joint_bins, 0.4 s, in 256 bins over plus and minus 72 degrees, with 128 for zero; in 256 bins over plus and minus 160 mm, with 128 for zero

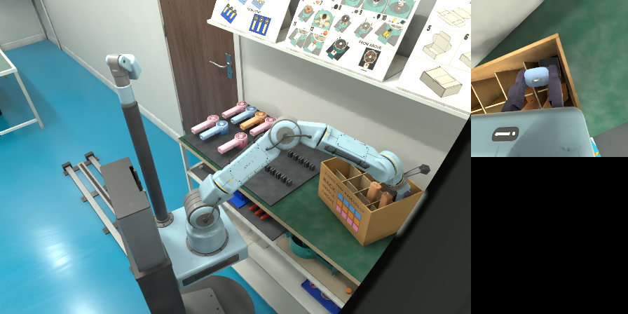R joints 11 46 -35 74 45 46 115, 701 -331 162, 59 -16 -79, -24 -97 2, 35. Torso joints 448. Base. Camera -178 -881 1085, 32 71 -63, 89 -46 -7

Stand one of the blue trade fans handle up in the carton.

128 128 128 128 128 128 128 177 128 128 128 128
